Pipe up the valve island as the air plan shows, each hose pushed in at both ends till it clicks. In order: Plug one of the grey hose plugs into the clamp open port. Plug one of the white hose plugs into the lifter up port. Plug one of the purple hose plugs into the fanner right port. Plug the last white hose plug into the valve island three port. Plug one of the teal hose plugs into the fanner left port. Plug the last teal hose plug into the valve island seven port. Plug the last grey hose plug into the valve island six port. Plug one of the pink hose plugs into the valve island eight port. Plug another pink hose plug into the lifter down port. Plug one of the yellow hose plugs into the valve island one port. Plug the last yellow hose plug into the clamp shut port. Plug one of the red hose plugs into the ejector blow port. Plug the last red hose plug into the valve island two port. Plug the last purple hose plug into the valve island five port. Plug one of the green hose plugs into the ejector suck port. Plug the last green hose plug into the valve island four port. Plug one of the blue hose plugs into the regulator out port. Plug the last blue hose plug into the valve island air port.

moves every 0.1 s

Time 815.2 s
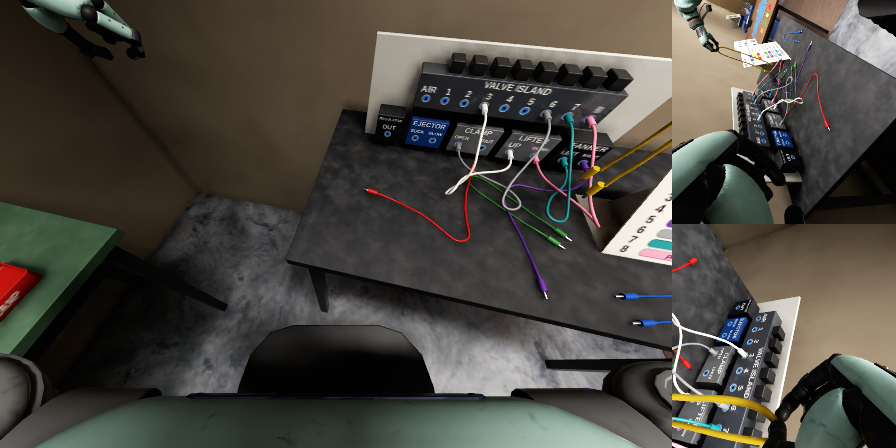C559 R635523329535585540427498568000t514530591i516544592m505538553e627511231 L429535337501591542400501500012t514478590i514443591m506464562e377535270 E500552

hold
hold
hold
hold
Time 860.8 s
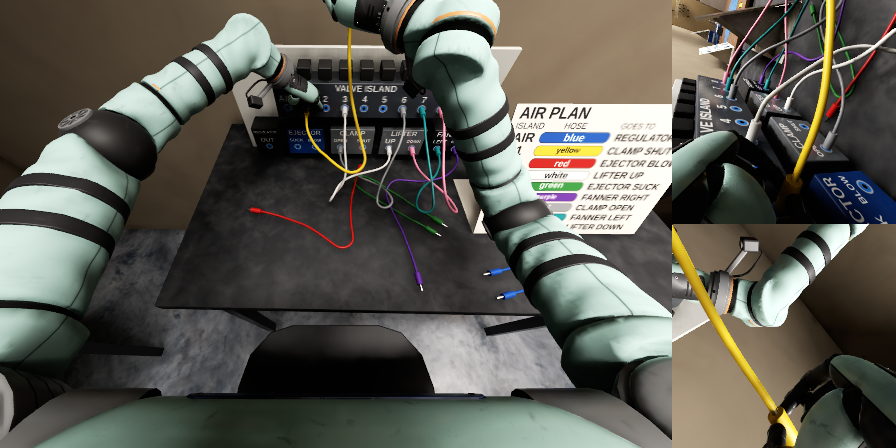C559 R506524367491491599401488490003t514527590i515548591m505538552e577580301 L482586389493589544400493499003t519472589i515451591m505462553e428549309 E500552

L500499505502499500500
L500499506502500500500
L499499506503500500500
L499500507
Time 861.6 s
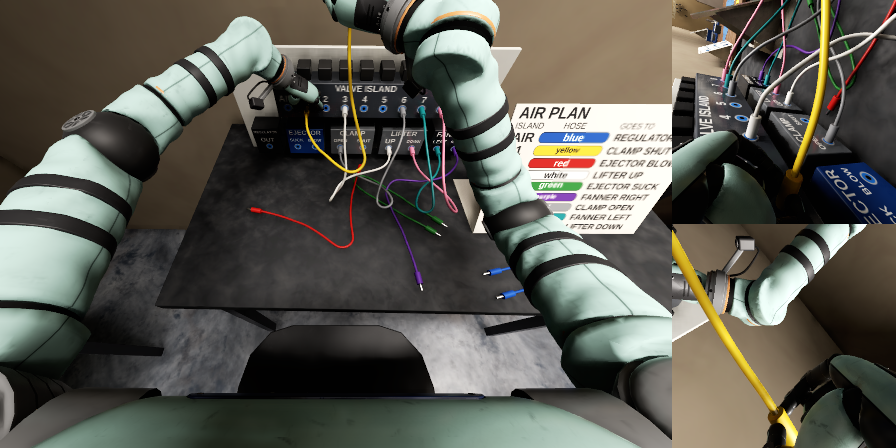C559 R506524367491491599401488490003t514527590i515548591m505538552e578580301 L482586391493587549400492499003t519472589i515451591m505462552e428550309 E500552

L500499505
hold
hold
hold
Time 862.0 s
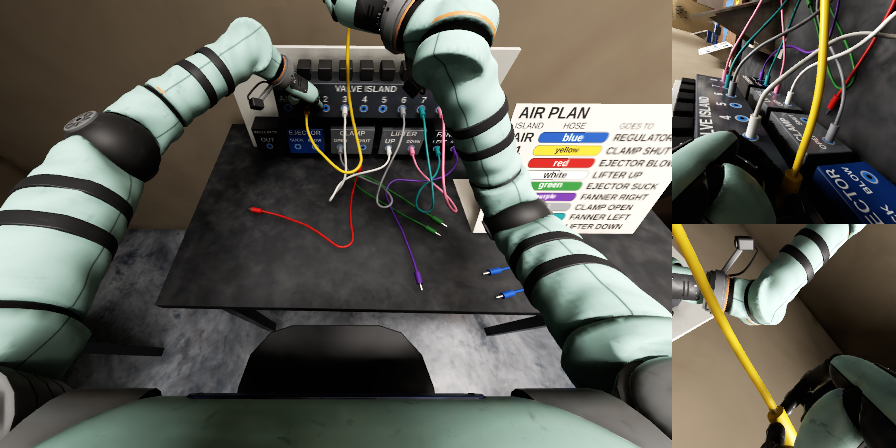C559 R506524368491491599401488490003t515527590i515548591m505538552e577580301 L482586391493587549400492500003t519472589i515451591m505462552e428550309 E500552

L499499502
L499499499
L500499497
L500498495
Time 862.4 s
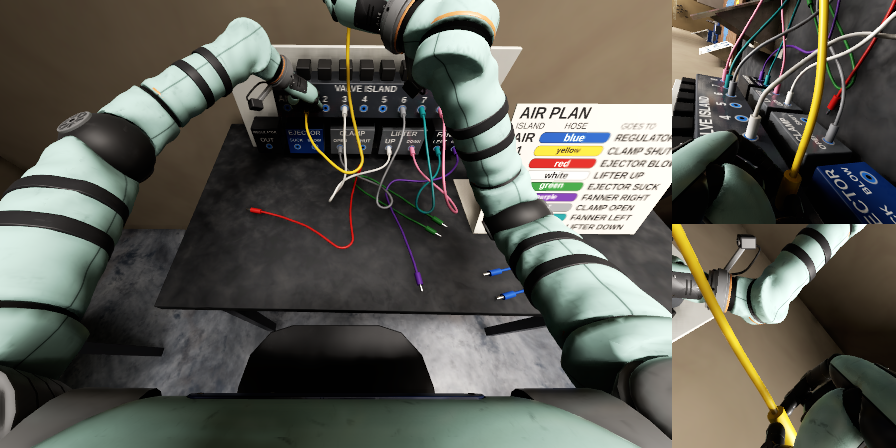C559 R506524367491492599401488490003t515527590i515548591m505538552e577579300 L482587390493587549400493499003t518472589i515451591m505462552e426550308 E500552

L500498494
L500498494t500487494i503514492
Li503514491
Lt501486493i503515490
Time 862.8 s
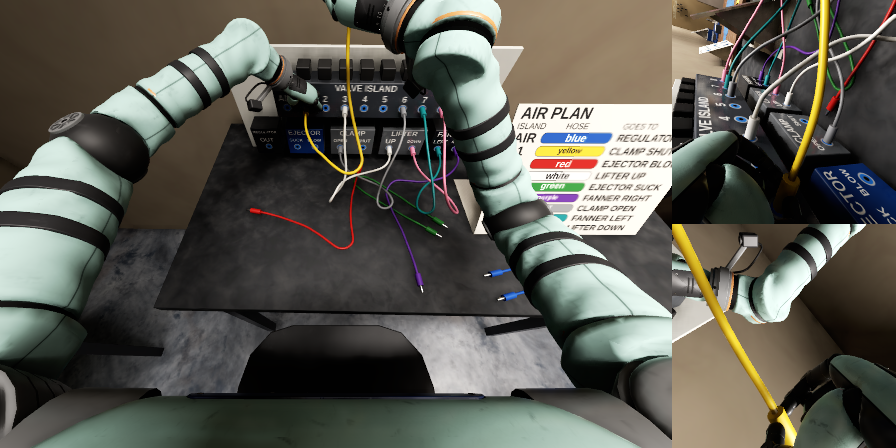C559 R506524367491492599401488490003t515527590i515548591m505538552e577579299 L481587388493587549400493499002t516471589i515451592m505462552e425550307 E500552

hold
hold
L500498497
hold
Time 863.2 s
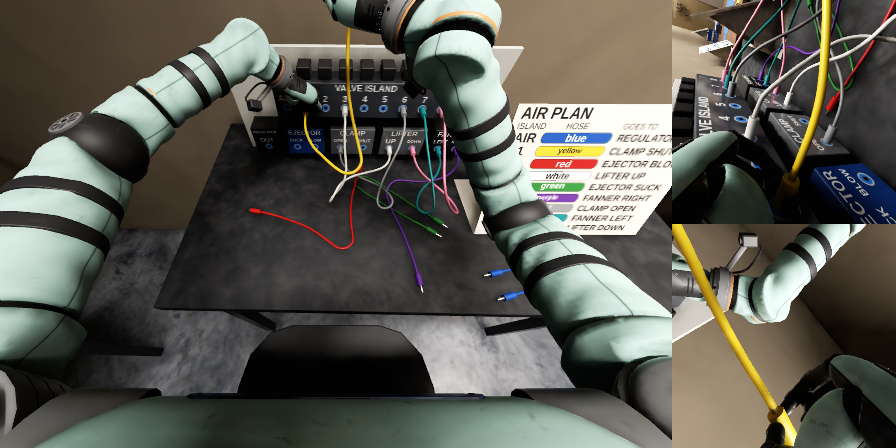C559 R506524367491492599401488490003t515527590i515548591m505538552e577579299 L481587388493587549400493499002t515471589i516451592m505462552e425550307 E500552

hold
Lt503486493
Lt501491496i501510494
Lt500498499i500502499
Lt500501500i501499500
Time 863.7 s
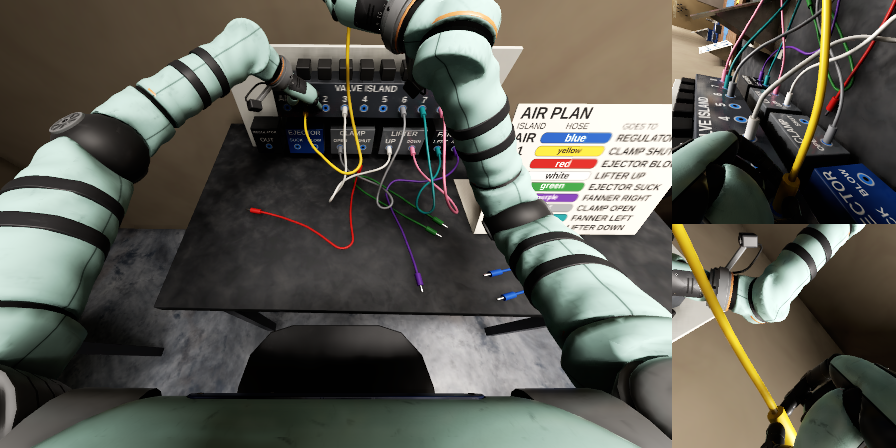C559 R506524367491492599401488490003t515527590i515548591m505538552e577579299 L481587388493587549400492499002t515471589i515451592m505462552e425550307 E500552

Lt500502500i501499500
Lt500502500i500499500
Lt500502500i500498499
Lt499506500i499493499m500501503
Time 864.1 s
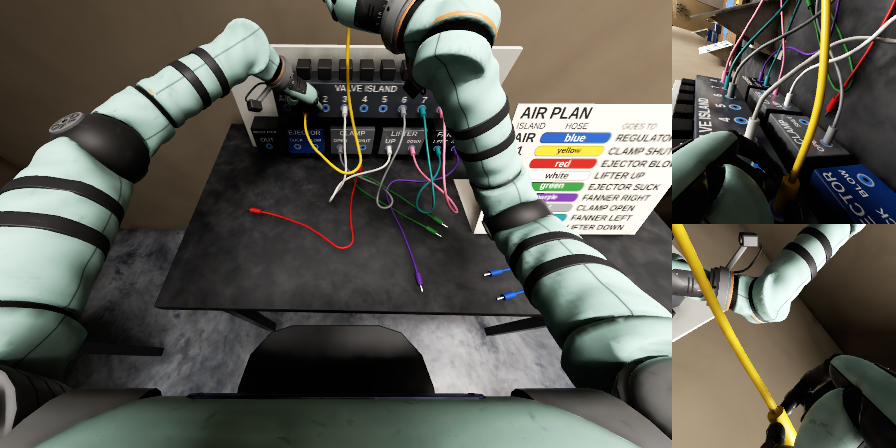C559 R506524367491492599401488490003t515527590i515548591m505538552e577580300 L481586388493587549400492499007t515475590i516448592m505462553e425550307 E500552

Lm500500505
Lm500500505
Lt500501501i499499500m500500505
Lm500501504
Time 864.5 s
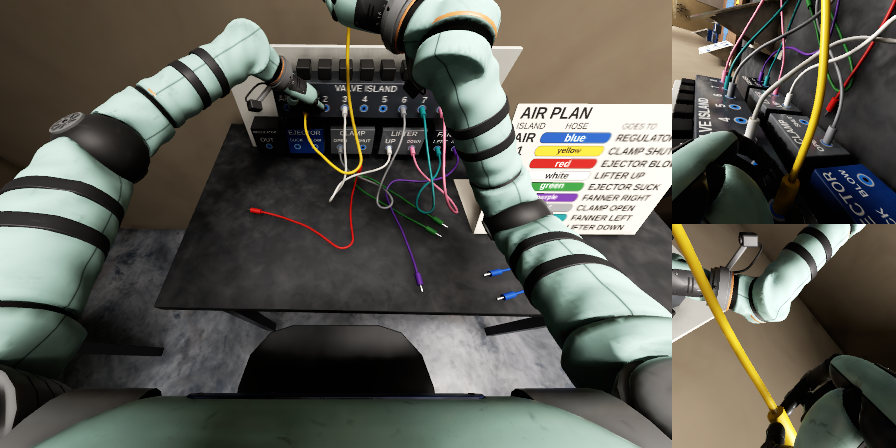C559 R506524367491492599401488490003t515527590i515548591m505538552e577579300 L481587388493587549400492499014t514479590i514442592m505462559e425550307 E500552

Lm500501504
L501497497
L501494496
L501489493
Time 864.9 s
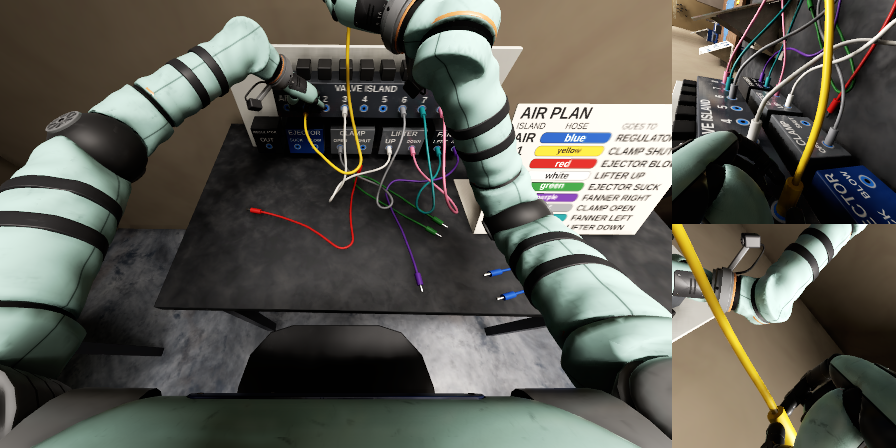C559 R506524367491492599401488490003t515527590i515548591m505538552e577579300 L482585388493587549400492499014t514479591i514442592m505463562e424550307 E500552

L501484489500499500500
R501501498 L498479484500498499500
R503507498499501500500 L493473478500495498500
R506514499498502499500 L486471473499492498500
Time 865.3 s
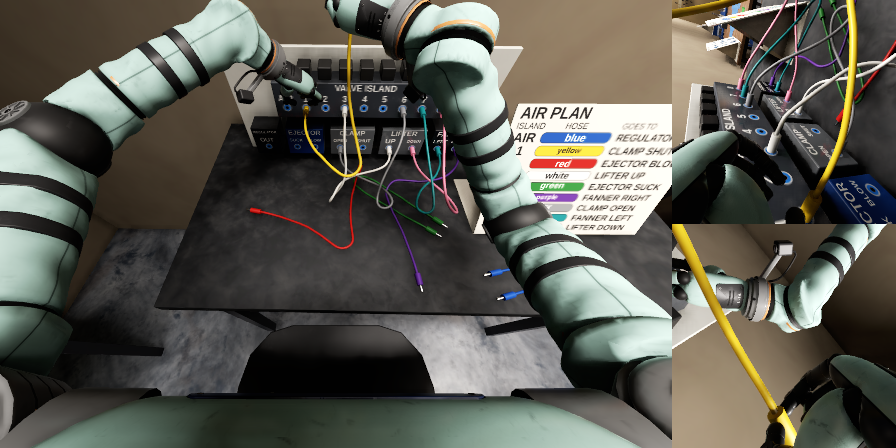C559 R507527367492493599401488491003t515527590i515548591m505538552e578581299 L480575380491587549400494493014t514479591i514442592m505463562e416545305 E500552

R508520499498503499500 L479473471499491498500
R510524499498504499500 L475478472499491498500
R510526499497504498500 L475484472499489498500
R510526500497503498500 L477491473499487498500
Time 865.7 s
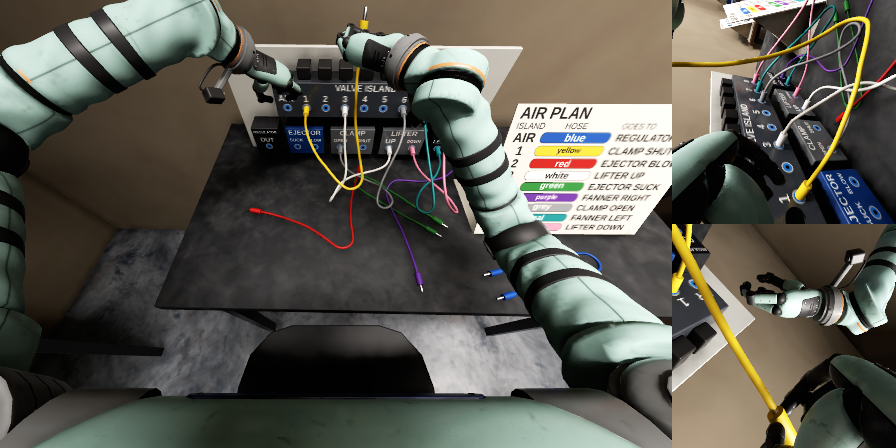C559 R512539367497497600401491497003t516527590i515548591m505538552e581587294 L469567368486587547403497477014t514479591i514442592m505463562e401538297 E500552

R510526501497503499500 L480496475499485498500
R510527501497504499500e500517487 L483500477499483498500
R508527501496504498500 L484502478500482498500
R507527501495504498500 L485504478500483498500
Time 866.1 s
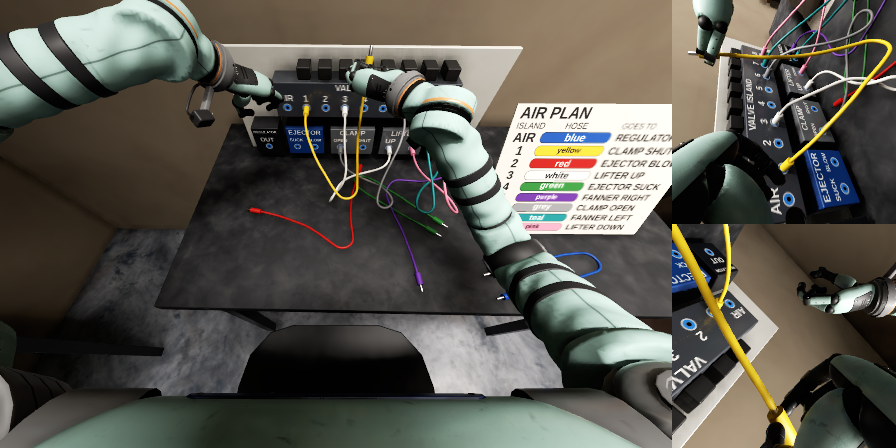C559 R516552368502502600400493503003t516527590i515548591m505538552e582594289 L461568358478588542412501452014t514479591i514442592m505463562e391534289 E500552

R507526501493504498500 L485507479500483498500
R507526501491505497500 L485510480499483499500
R506526502490505497500i502492496 L486512481499483499500
R506526503490505498500t501509497i502492495 L487514482500483499500
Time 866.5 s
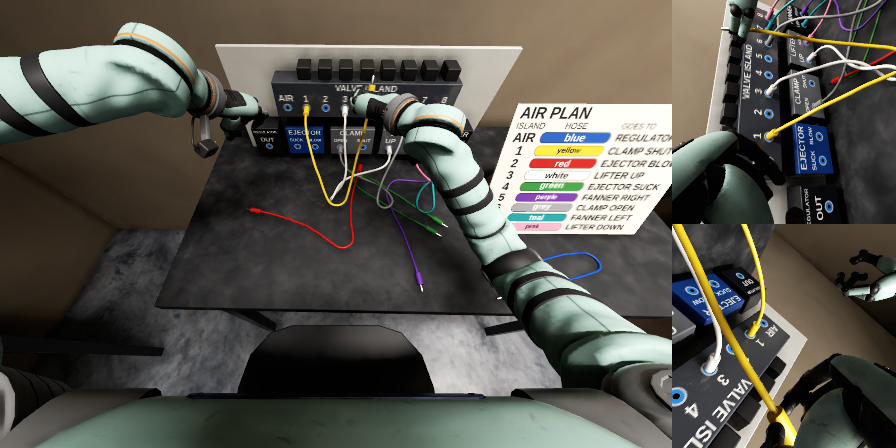C559 R519565370510515598401498510003t516527590i516548591m505538552e582598286 L454574349470589535428503431014t514479591i514442592m505463562e386533283 E500552

R506526503490505498500 L488517483500482499500
R505526502489505497500e494505497 L489521483500482498500
R505526502489505497500t501509496i501491495e493504498 L489526484500483498500
R504525503489504497500t501511495i501489494e494502500 L489529485500483499500
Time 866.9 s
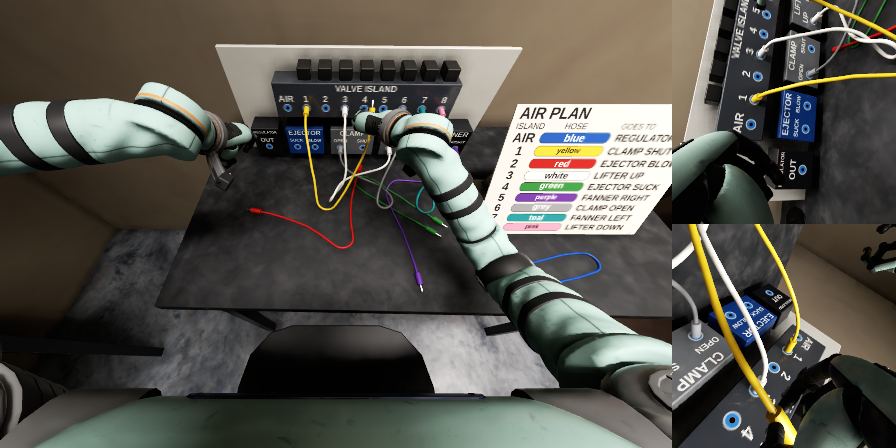C559 R522578371518530594402504518003t516527590i518548591m505538552e580600284 L449585342464589527449505414014t514479591i514442592m505463562e385536282 E500552

R504524504488503497500 L490533487500483499500
R504522504487502497500t501513493i501488492 L492535489500484499500e504516507
R503521504487502497500t501515492i502487491 L494533491500486499500
R502519505488501498500t501516491i503486490 L497528492500489499500
